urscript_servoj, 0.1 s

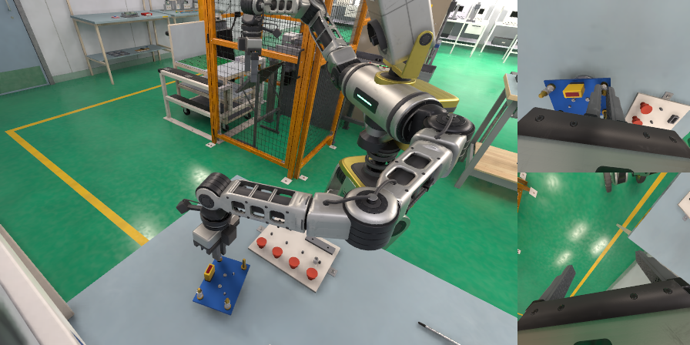R joints -19 125 36 105 -55 92 -147, 377 -317 359, 0 0 -100, 0 100 0, 110. L joints 79 33 -88 68 -97 83 -10, 549 217 82, 0 0 -100, -71 -70 0, 10. Torso joints 477. Base. Camera 565 616 647, -20 -76 -61, -98 21 6
servoj([-0.3385, 2.1875, 0.6239, 1.8330, -0.9598, 1.6029, -2.5724]) # right
rq_move(0) # right
servoj([1.3708, 0.5738, -1.5332, 1.1880, -1.6979, 1.4439, -0.1723]) # left
rq_move(231) # left
set_torso([0.477])
set_base([0.000, 0.000, 0.0000])

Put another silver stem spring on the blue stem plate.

servoj([1.3641, 0.5718, -1.5353, 1.1840, -1.7015, 1.4356, -0.1739]) # left
rq_move(254) # left
set_base([0.000, 0.000, 0.0001])
